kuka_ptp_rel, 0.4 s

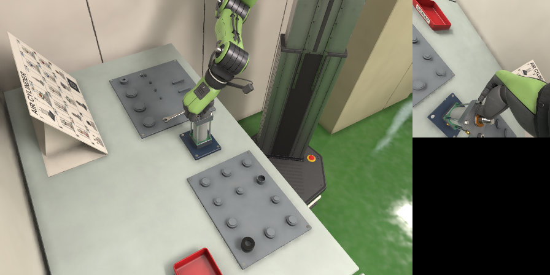R joints 1 31 101 -93 43, 408 -410 160, -30 -8 -95, 67 -73 -15, 1, tips 16 35 123, 16 59 124, 6 44 73, -10 40 65. Torso joints 945. Base. Camera 1085 -334 881, -64 -5 -77, -11 99 3

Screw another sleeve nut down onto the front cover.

PTP_REL {A1 -0.05, A2 0.00, A3 0.10, A4 -0.05, A5 0.03}
GRIP(0.0)
SET_thumb({thumb_x 0.0, thumb_y 2.9, thumb_z -0.9})
SET_index({index_x 1.2, index_y -3.0, index_z -1.1})
SET_middle({middle_x 0.1, middle_y 0.1, middle_z -2.3})
SET_ring({ring_x 0.0, ring_y -0.5, ring_z -2.7})
